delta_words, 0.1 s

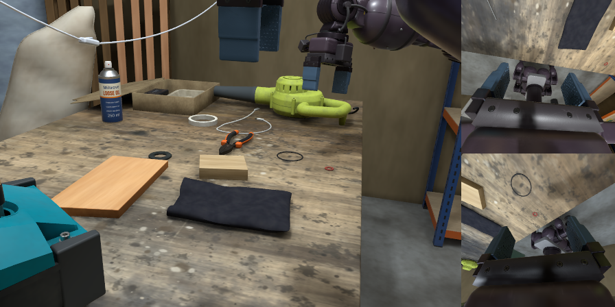R 222 179 934, -8 98 -18, 79 17 59, 94. L 25 43 461, 0 100 0, 29 0 96, 94. Camera 344, 1 35 94, 100 -2 0

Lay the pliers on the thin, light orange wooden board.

R left 15 down 15 away 8 tipnear 2 cw 5 L right 0 tipaway 0
